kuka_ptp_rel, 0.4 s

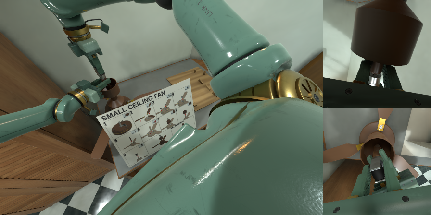R joints 122 18 -123 68 151 -95 155, 569 -150 1121, 0 0 -100, -100 -6 0, 25. L joints 97 6 -124 75 -82 -29 17, 569 -152 1061, 34 -93 -14, 94 35 0, 22. Torso joints 369. Base. Head -46 54. Camera 105 -51 1395, 41 -42 -81, -72 -70 0

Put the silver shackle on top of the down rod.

R: PTP_REL {A1 1.24, A2 -0.74, A3 -2.50, A4 -0.07, A5 1.97, A6 1.17, A7 10.18}
R: GRIP(23.8)
L: PTP_REL {A1 0.00, A2 0.05, A3 0.01, A4 0.06, A5 0.03, A6 -0.01, A7 -0.06}
L: GRIP(0.0)
